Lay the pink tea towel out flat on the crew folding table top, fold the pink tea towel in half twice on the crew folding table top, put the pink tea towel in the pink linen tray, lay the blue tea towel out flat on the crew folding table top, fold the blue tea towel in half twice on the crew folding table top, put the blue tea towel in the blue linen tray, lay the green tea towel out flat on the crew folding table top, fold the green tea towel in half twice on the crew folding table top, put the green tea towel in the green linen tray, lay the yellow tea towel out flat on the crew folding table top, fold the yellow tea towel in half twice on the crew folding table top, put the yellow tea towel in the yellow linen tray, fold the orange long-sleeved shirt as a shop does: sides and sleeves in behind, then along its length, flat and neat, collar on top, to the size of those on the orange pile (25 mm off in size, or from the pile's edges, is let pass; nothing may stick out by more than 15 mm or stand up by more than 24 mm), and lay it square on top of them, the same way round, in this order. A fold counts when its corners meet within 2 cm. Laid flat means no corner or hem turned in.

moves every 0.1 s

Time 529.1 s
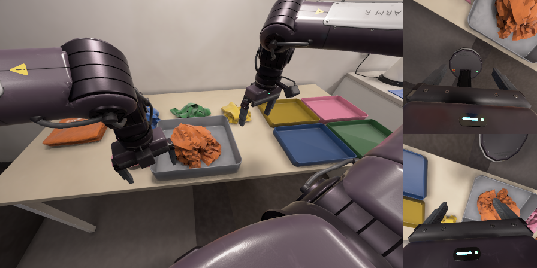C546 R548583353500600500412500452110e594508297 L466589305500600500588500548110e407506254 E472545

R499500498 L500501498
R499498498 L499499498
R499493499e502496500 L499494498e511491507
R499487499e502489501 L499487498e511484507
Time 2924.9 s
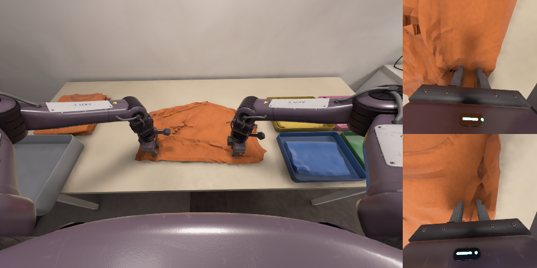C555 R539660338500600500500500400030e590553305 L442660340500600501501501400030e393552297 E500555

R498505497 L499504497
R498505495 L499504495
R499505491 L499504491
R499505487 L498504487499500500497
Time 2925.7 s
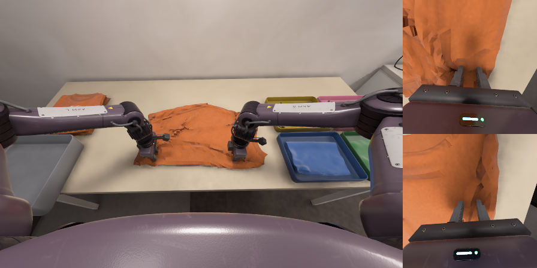C555 R539660331500600500500500400030e593554302 L442660332500600501501501400030e389552294 E500555

R500504483 L498505483
R500505483 L498505484
R500505484 L498505484
R500505484e509498494 L498505483
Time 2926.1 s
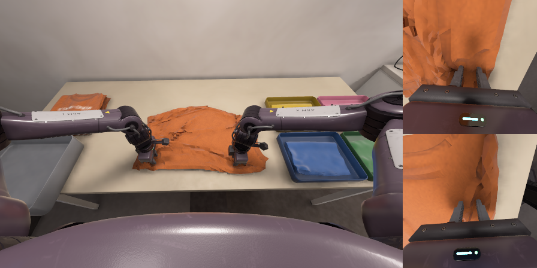C555 R539660325500600500500500400030e595554301 L442660327500600502501502400030e387552291 E500555

R500505484 L498505483
R500505484 L498505484e502497503
R500505484 L498504484
R500505484 L498504483
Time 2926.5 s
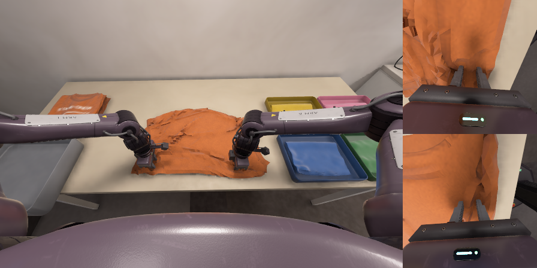C555 R539660320500600500500500400030e597553300 L442660322500600502501502400030e385552290 E500555

R500505484 L497504483
R500505485 L497504485
R500506489 L498504488
R500506492 L498504492
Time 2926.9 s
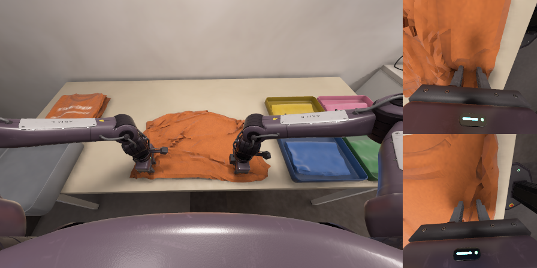C555 R539660316500600500500500400030e598554299 L442660317500600501501501400030e384552288 E500555

R500506494 L498504495
R500506495 L498504496
hold
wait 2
R500503496 L498502496
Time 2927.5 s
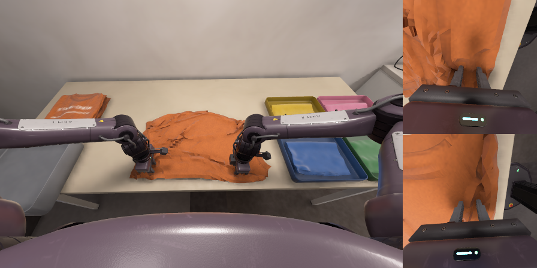C555 R539660315500600500500500400030e598554299 L442660317500600501501501400030e383552287 E500555

R500499496 L499498496
R499491497 L499490497
R499483498 L499482499
R499478499 L498479499
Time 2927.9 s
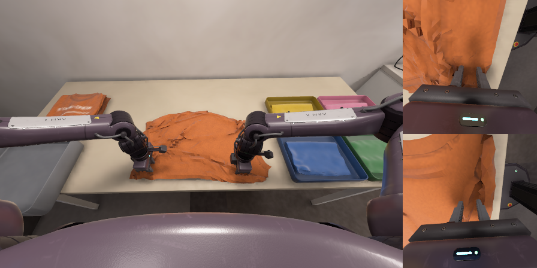C555 R539655314500600500500500400030e599552298 L442654316500600500501500400029e382550286 E500555

R499479499 L498481498
R499485500 L499486499
R498492499 L499492500
hold
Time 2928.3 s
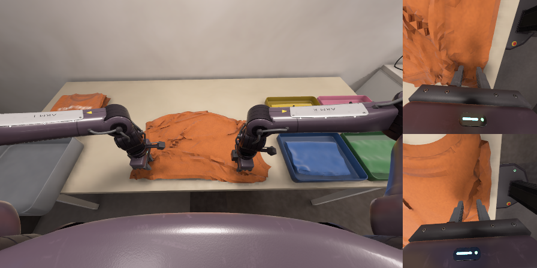C555 R539649314500600500500500400030e601549297 L442648316500600500501500400029e381547284 E500555

R499500500
hold
L499501499
hold
B507502500
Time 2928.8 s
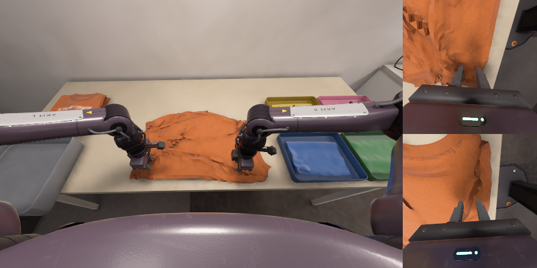C555 R539649315500600500500500400030e601548297 L442648316500600500501500400029e381547284 E500555

B517504500
B528507500
B537509500
B541509499
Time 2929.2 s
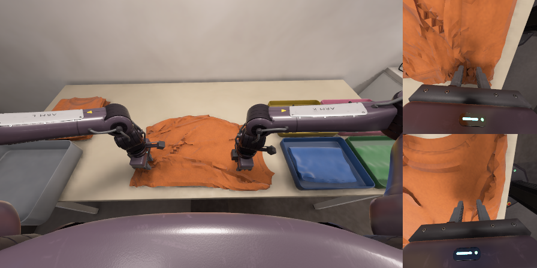C555 R539649315500600500500500400030e600549298 L442648317500600500501500400029e381548285 E500555

B539509499
R500500497 B533508499
B524506500
B512503500
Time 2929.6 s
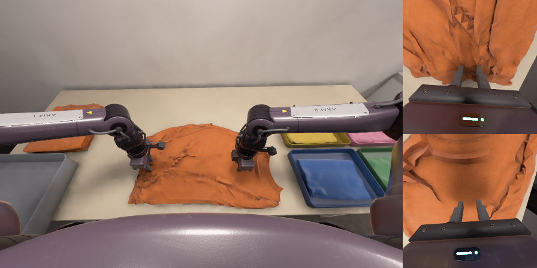C555 R539649314500600500500500400030e601548296 L442648315500600500501500400029e381547283 E500555

hold
hold
hold
hold
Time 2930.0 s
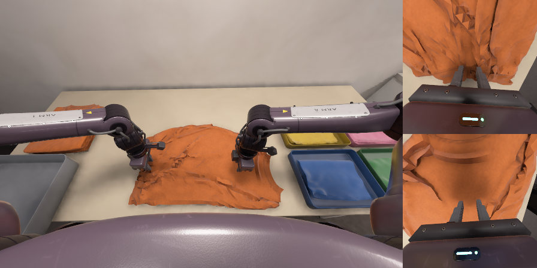C555 R539648315500600500500500400030e601548298 L442648316500600501501501400029e381547285 E500555

hold
hold
hold
hold
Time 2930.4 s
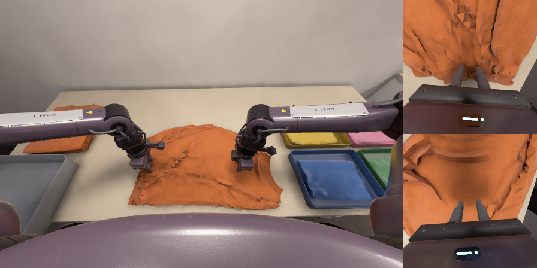C555 R539649314500600500500500400030e601548297 L442648316500600500501500400029e381547284 E500555

hold
L502501500
L516502504
L531502508
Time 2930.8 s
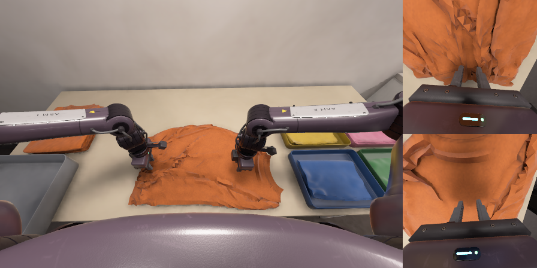C555 R539649315500600500500500400030e601548297 L445648317500600500501500400029e383548287 E500555

L538502510
L539503512
L540503511e542501533
L538504510e543501529
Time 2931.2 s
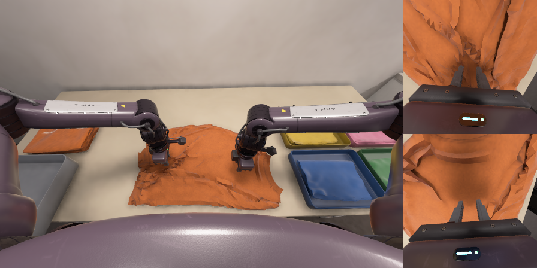C555 R539649314500600500500500400030e600548297 L462649322500600500501500400029e397549300 E500555

L523512506
L506521502
L498525500
L497523500
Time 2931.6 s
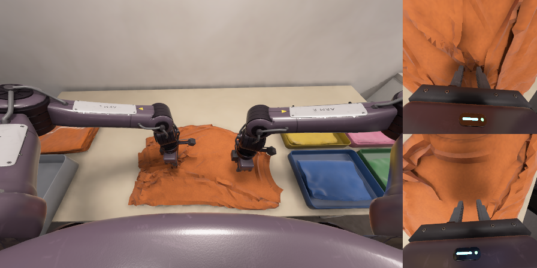C555 R539649314500600500500500400030e600549297 L468657324500600500501500400029e404554304 E500555

L498514500
L499502499
L499482500
L500467502
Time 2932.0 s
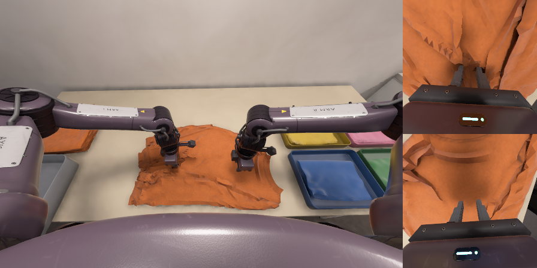C555 R539649314500600500500500400030e600549297 L468657324500600500501500400029e403554304 E500555

L509474511
L517491520e529493515
L522501525e538497518
L521504524
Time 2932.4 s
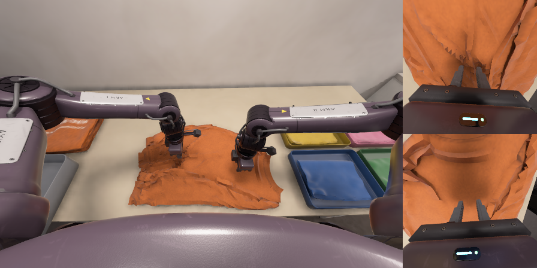C555 R539649314500600500500500400030e600549297 L475650332500600500501500400029e410550307 E500555

L512511514
L502520504
L497524499
L498523499
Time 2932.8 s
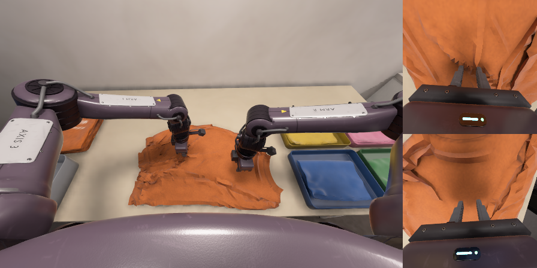C555 R539649314500600500500500400030e600549297 L478657336500600500501500400029e416555309 E500555

L499514499
L499502499
L499481499
L500466502
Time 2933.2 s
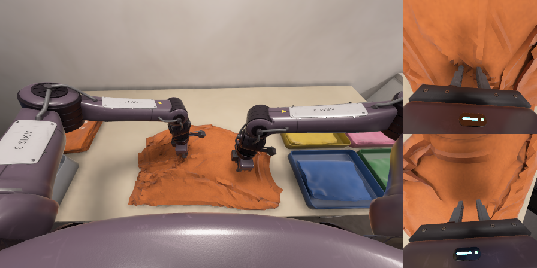C555 R539649314500600500500500400030e600549297 L478657335500600500501500400029e415555309 E500555

L504474512
L508492522
L512500527e534497511
L511502526
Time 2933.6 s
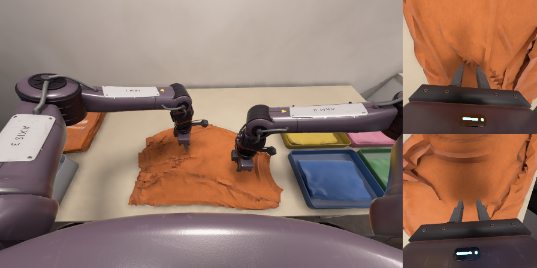C555 R539649314500600500500500400030e600549297 L481650343500600500501500400029e421551311 E500555

L506510516
L500520504
L497525498
L498523498
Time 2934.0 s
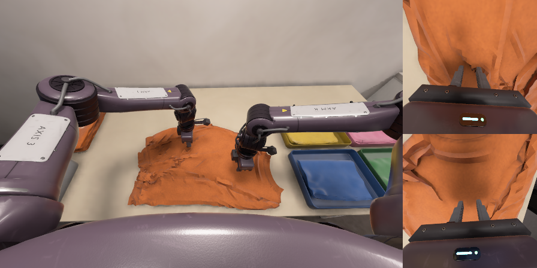C555 R539648314500600500500500400030e600548297 L483656348500600500501500400029e425554312 E500555

L499514499
L499502499
L500481499
L500466500
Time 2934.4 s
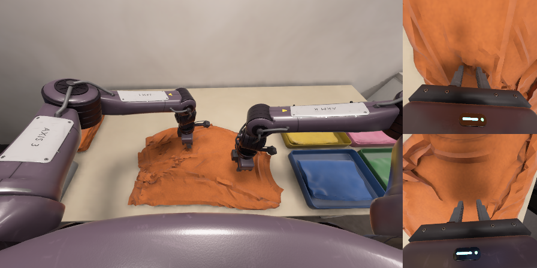C555 R539648314500600500500500400030e600548297 L484656348500600500501500400029e425555312 E500555

L499474500
L498491499
L499500499
hold
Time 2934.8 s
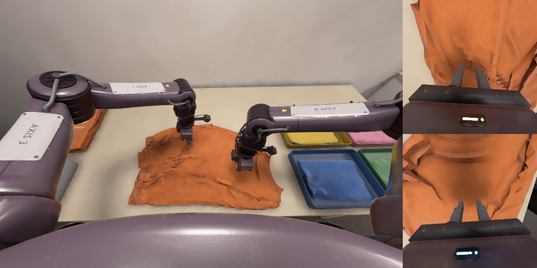C555 R539648314500600500500500400030e600548297 L484649349500600500501500400029e424551312 E500555

L498501499
R499499502 L495500500
R500498506501500500500 L489498503501500500500
R502495515502500500500 L480495508502500500500e498491501
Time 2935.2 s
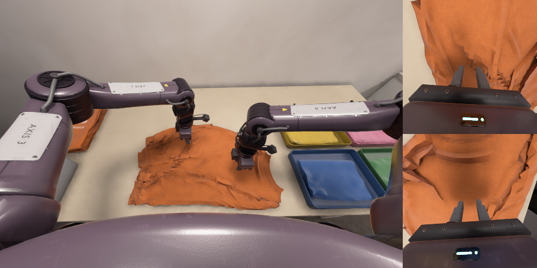C555 R539648316500600500501500400030e600548297 L482649349500600501501501400029e422551312 E500555

R503493523502500500500 L471493512502500500500
R503493527502500500500 L465492514502500500500
R503494529503500499500 L461493514502500500500
R504493530503500499500 L461491515503500500500
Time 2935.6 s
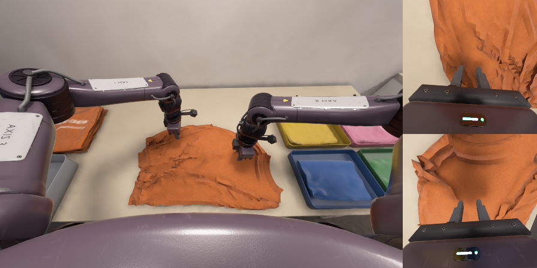C555 R541645327500600504500504400030e600546298 L468646356500600504501504400029e413548309 E500555

R504492529503500500500 L462491514503500500500
R505491528503500500500 L463490514503500500500
R505491528503500500500 L464490515503500500500
R505493527503500500500e501493499 L465491515502500500500e494490496
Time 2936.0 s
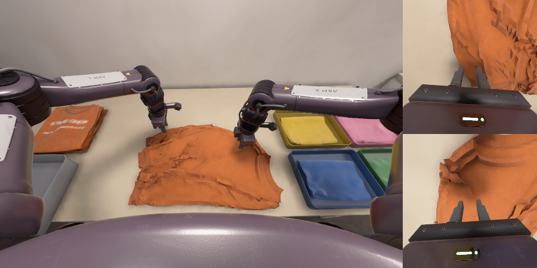C555 R544641340500600508500508400030e599545299 L452641362500600508501508400029e404545304 E500555

R504494524 L467493513502500500500
R502495516502500500500 L476495509502500500500
R500497509 L485497505
L493498502
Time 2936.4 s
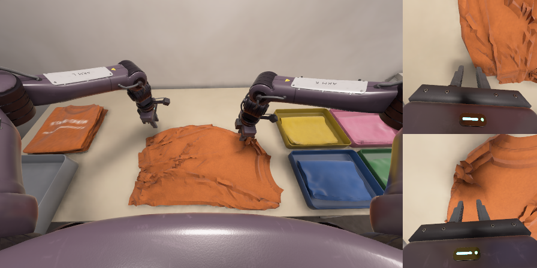C555 R545639348500599510501510401030e597543299 L442639367500599510501510401029e401543302 E500555

R499500500
hold
hold
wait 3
R498500499
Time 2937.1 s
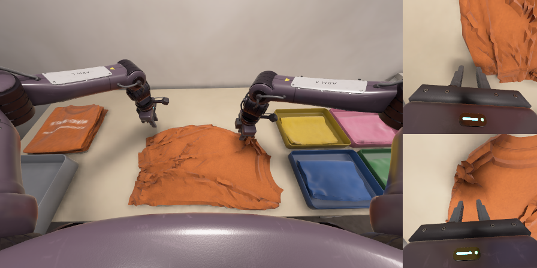C555 R545639348500599511501511401030e597543299 L441638367500599510501510401029e401543302 E500555

hold
hold
hold
B503501500
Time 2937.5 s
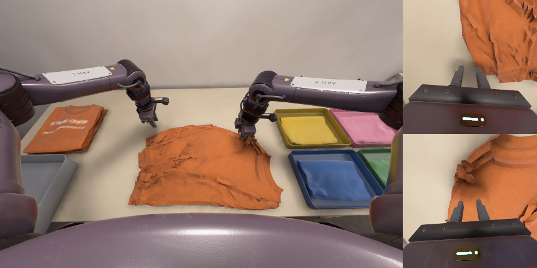C555 R545639348500599511501511401030e597543300 L441638367500599510501510401029e401543302 E500555

B511503500
B520504501
B524505501
B520504501
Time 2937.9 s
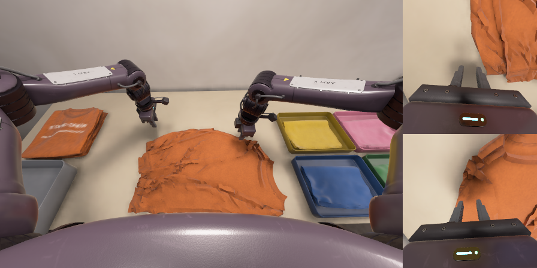C555 R545639349500599510501510401030e597543298 L441639367500599510501510401029e401543300 E500555

hold
hold
hold
hold
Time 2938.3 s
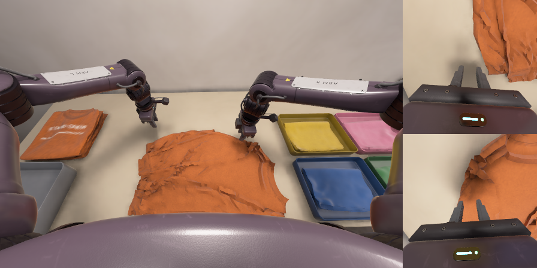C555 R545639348500599511501511401030e597543300 L441638367500599511501511401029e400543302 E500555

hold
hold
hold
hold
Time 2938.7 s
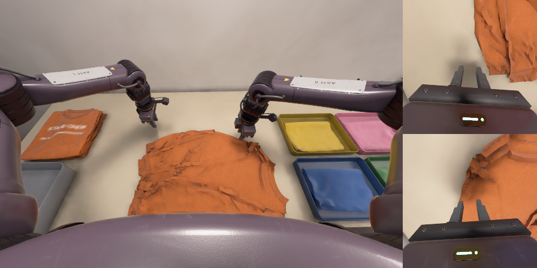C555 R545639348500599510501510401030e597543299 L441639367500599510501510401029e401543301 E500555

hold
hold
R498501501499501500500 L501503499499498500500
R495502503498503500503 L505506498497496499500
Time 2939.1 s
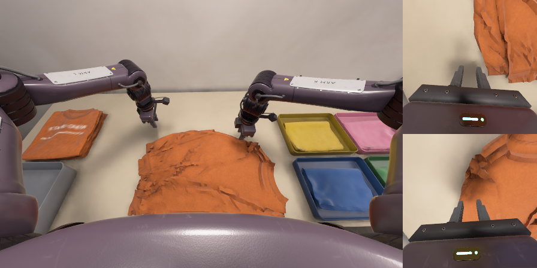C555 R545639349500600510499510400030e596543300 L442639367500600509503509400029e401543302 E500555

R492504506496505500500 L511511496495493499500
R490505510495507500506 L516514495493490499504
R489506512494509500500 L519516494492488499500
R487507512493510500508 L520516494491487499500
